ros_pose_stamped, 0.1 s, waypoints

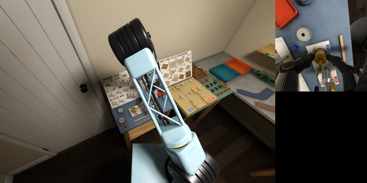R 589 101 65, 0 0 -100, -99 -17 0, 32, tips 0 -31 178, 30 125 156, 0 24 180, -30 115 165. Base. Camera 17 204 907, 64 1 -77, 1 -100 0
pose: {position: {x: 0.5893, y: 0.1013, z: 0.0650}, orientation: {x: -0.765, y: 0.645, z: 0.001, w: 0.003}}
gripper: {position: 0.0317}
thumb: {thumb_x: 0.0000, thumb_y: -0.0306, thumb_z: 0.1775}
index: {index_x: 0.0303, index_y: 0.1252, index_z: 0.1563}
middle: {middle_x: 0.0000, middle_y: 0.0244, middle_z: 0.1796}
ring: {ring_x: -0.0303, ring_y: 0.1151, ring_z: 0.1652}
base: {forward: 0.0000, left: 0.0000, turn_left: 0.000}

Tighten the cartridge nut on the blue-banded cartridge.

pose: {position: {x: 0.5901, y: 0.1011, z: 0.0649}, orientation: {x: -0.766, y: 0.642, z: 0.001, w: 0.002}}
gripper: {position: 0.0175}
thumb: {thumb_x: 0.0000, thumb_y: -0.0270, thumb_z: 0.1764}
index: {index_x: 0.0303, index_y: 0.1258, index_z: 0.1565}
middle: {middle_x: 0.0000, middle_y: 0.0178, middle_z: 0.1776}
ring: {ring_x: -0.0303, ring_y: 0.1186, ring_z: 0.1622}
base: {forward: 0.0001, left: 0.0000, turn_left: 0.000}
